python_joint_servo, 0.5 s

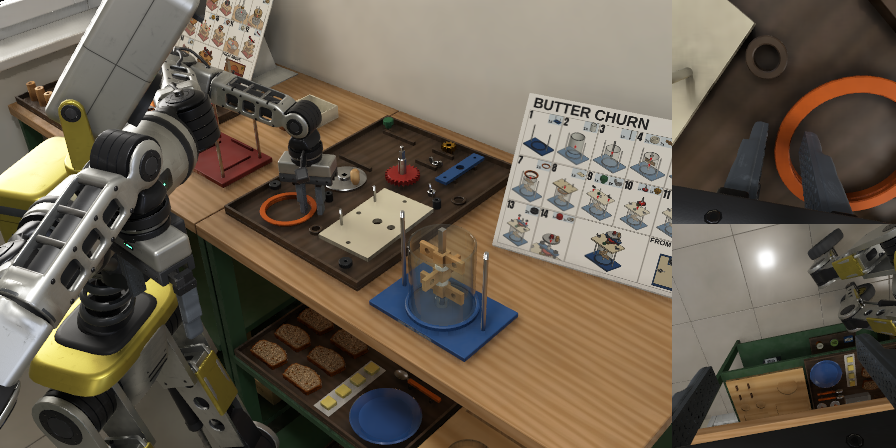R joints 117 57 -70 130 -49 110 -162, 250 -198 332, 0 0 -100, -91 41 0, 110. L joints 98 130 -119 132 70 -77 99, 154 454 28, 0 0 -100, -100 -7 0, 26. Torso joints 438. Base. Camera 756 -806 970, -33 75 -58, 93 35 -7
right.servo_j([2.039, 0.989, -1.218, 2.272, -0.852, 1.926, -2.827])
right.gripper.move(0.110)
left.servo_j([1.711, 2.276, -2.070, 2.308, 1.230, -1.344, 1.733])
left.gripper.move(0.026)
torso.move(0.438)
base.move(0.000, 0.000, 0.000)

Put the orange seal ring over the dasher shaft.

left.servo_j([1.711, 2.267, -2.097, 2.297, 1.214, -1.321, 1.738])
